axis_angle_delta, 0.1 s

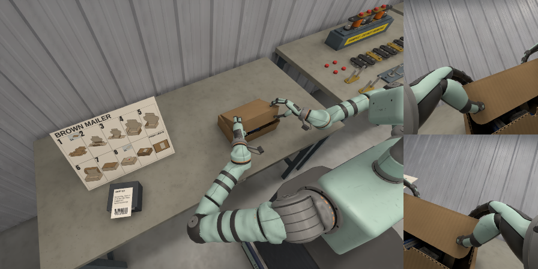R 486 -90 143, 51 61 -61, 77 0 64, 44, tips 14 11 105, 18 68 105, 4 68 105. L 483 95 144, 52 -59 -61, -77 -1 -64, 44, tips 13 -11 104, 18 -67 106, 3 -69 105. Base. Camera 60 495 896, 51 -24 -83, -45 -89 -2

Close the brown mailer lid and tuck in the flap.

right position: 0.1 0.0 -0.1; rotation: -0.48 -0.85 -0.19 0.1; gripper: 4.3; thumb: -0.3 0.1 -0.1; index: 0.0 0.0 0.0; middle: 0.0 -0.1 0.0
left position: 0.0 0.0 0.0; rotation: -0.93 0.08 0.36 0.1; gripper: 4.3; thumb: 0.0 0.0 0.1; middle: 0.0 0.1 0.0
